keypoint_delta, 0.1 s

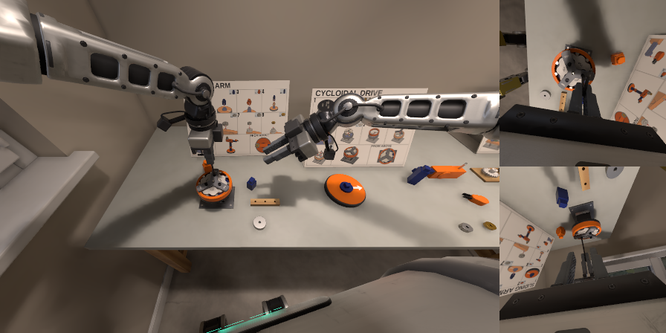R 52 324 328, -77 64 1, -1 0 -100, 28. L -116 353 341, -2 100 0, 0 0 100, 5. Base. Head -14 49. Camera 531, 0 75 66, 100 0 0

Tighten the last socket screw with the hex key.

R500500500500500500500500500 L500502499506500496494500507
